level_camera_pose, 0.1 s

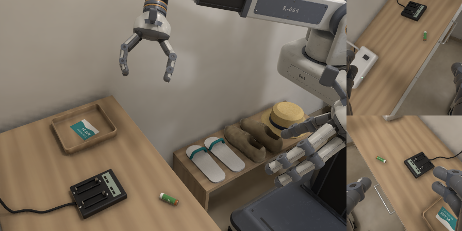R -69 407 650, -14 66 -74, -98 -20 1, 85, tips 0 -55 146, 12 47 147, -12 47 147. L 179 367 348, -70 71 8, 40 30 87, 126, tips 0 75 145, 12 -74 147, -12 -74 147. Camera 662, 0 64 77, 100 0 0
R483602412486566426402480501085t500500500i500500500m500500500 L545592337430571508540530587126t500500500i500500500m500500500

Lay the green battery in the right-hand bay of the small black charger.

R485610402494573432406474479067t500509500i500488488m500488488
